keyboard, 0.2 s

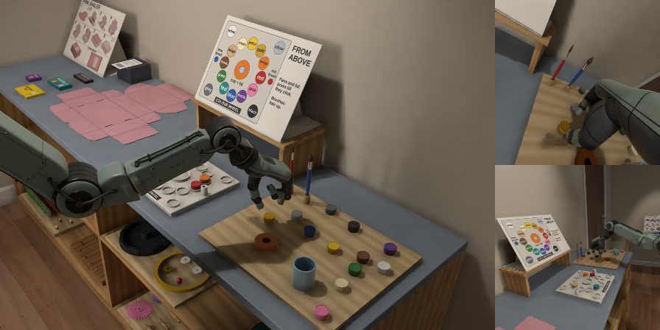R 73 751 1077, 4 100 1, 95 -4 31, 22, tips 19 28 148, 20 85 150, 8 53 90, -13 49 80. Base. Camera 831, 1 51 86, 100 -2 0

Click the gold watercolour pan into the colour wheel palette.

> a1 f19 w1 x1
